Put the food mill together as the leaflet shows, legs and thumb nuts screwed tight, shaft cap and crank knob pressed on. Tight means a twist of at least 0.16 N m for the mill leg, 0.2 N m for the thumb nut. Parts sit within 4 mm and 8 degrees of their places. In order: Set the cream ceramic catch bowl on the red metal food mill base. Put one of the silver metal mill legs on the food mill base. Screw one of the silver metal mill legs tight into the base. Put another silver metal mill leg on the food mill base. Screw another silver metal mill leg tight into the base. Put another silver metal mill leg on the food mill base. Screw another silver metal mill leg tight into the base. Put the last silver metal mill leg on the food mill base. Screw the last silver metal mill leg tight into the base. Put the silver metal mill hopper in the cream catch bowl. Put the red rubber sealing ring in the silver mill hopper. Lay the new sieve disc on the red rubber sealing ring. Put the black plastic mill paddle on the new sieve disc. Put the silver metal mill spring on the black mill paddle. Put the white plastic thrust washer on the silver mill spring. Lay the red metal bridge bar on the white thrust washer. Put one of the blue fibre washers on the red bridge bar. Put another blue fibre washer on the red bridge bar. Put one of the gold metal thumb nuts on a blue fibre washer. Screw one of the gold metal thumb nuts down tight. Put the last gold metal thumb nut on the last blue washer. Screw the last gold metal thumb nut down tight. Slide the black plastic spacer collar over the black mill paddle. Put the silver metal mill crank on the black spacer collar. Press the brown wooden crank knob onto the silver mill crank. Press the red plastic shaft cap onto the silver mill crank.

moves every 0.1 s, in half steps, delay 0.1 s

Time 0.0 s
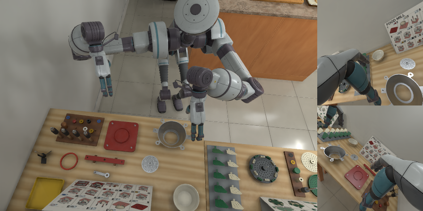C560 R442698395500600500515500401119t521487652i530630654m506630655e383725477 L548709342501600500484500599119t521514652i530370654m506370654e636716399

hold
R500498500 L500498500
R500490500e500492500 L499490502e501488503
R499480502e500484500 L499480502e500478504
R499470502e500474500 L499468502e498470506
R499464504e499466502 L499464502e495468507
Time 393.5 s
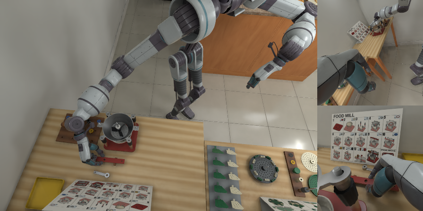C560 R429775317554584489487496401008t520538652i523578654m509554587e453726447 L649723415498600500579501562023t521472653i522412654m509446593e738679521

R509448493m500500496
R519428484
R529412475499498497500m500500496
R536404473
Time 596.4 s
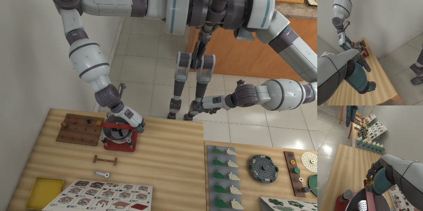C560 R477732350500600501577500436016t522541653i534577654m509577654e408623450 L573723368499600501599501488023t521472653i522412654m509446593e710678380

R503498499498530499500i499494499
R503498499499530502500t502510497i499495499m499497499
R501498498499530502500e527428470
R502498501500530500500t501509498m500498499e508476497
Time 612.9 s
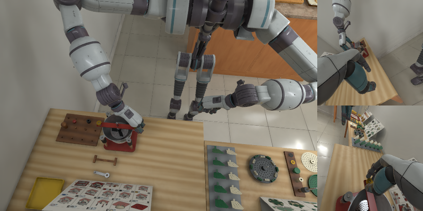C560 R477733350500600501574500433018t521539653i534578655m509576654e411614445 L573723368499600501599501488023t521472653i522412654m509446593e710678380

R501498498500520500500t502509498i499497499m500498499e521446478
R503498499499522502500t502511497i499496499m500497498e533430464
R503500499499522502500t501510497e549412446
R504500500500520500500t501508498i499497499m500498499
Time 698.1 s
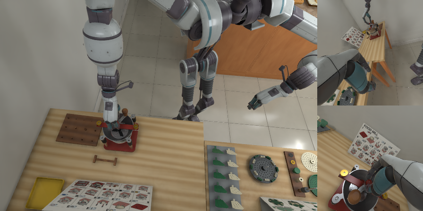C560 R453725352500600502490502400017t522537654i534574655m509574655e465564413 L644723378498600500592501540023t521472653i522412654m509446593e756678458

Rm500509499
Rt500498499i500505500m500506499
Rt500502500m500502500
hold
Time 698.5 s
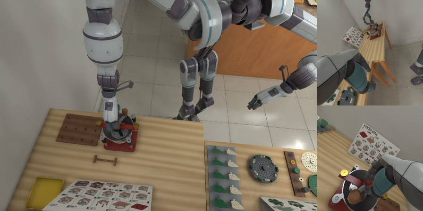C560 R453725352500600502490502400028t522533653i534581655m509582654e465564413 L644723378498600500592501540023t521472653i522412654m509446593e756678458

R500498500t500502500m500499500
R500476500
R499448497t500500499
R482432476t500496500i500504500m500504500
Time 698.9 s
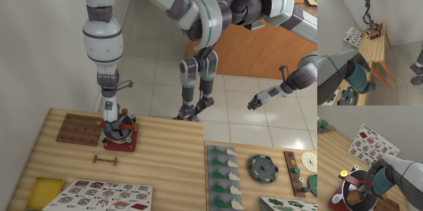C560 R453721351500600502490502400025t522535653i534581655m509581654e467561417 L643723377498600500592501540023t521472653i522412654m509446593e756678458

R461438446t500493500i500507500m500507500
R448454430
R447468432
R450472436498500499500e431574578
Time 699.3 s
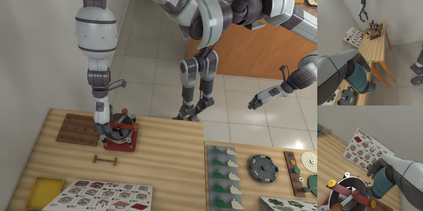C560 R445711340500600502490502401039t522528653i534588655m509588654e458567435 L644723378498600500592502540023t521472653i522412654m509446593e756678458

R454470437e440572556
R457468440e454562529
R468474451e473542509
R477484465e486526499
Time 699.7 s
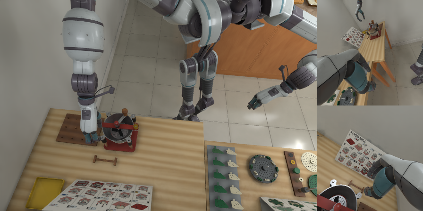C560 R436705328500600502490502400039t522528653i534588655m509588654e447581443 L644723378498600500592501540023t521472653i522412654m509446593e756678458

R488492480e495510496
Re499500497
Re501496496
R499500502e501496498
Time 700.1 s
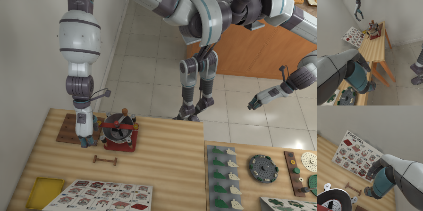C560 R435704325500600501490501400039t522528653i534588655m509588654e446582443 L644723378498600500592501540023t521472653i522412654m509446593e756678458

Re501498498
Re500500500
Re503500499
hold
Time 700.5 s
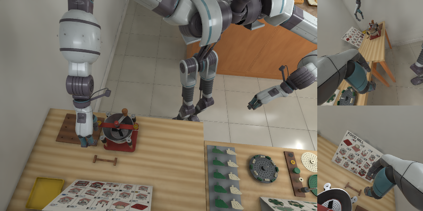C560 R435704325500600501490501400039t522528653i534588655m509588654e446582442 L644723378498600500592501540023t521472653i522412654m509446593e756678458

hold
hold
hold
hold
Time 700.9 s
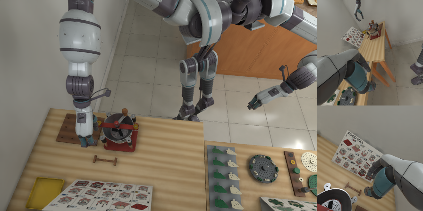C560 R435704326500600501490501400039t522528653i534588655m509588654e446582442 L644723378498600500592501540023t521472653i522412654m509446593e756678458

hold
hold
hold
hold
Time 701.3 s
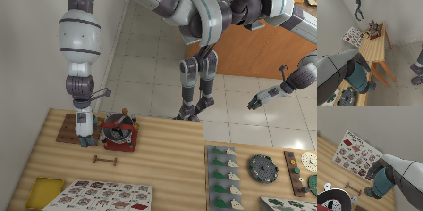C560 R435704326500600501490501400039t522528653i534588655m509588654e446582442 L644723378498600500592501540023t521472653i522412654m509446593e756678458

hold
hold
hold
hold
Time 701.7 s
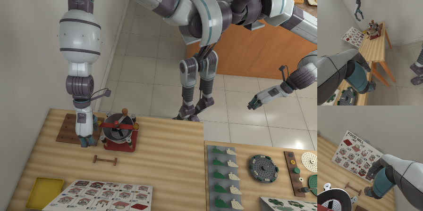C560 R435704326500600501490501400039t522528653i534588655m509588654e446582442 L644723378498600500592501540023t521472653i522412654m509446593e756678458

done
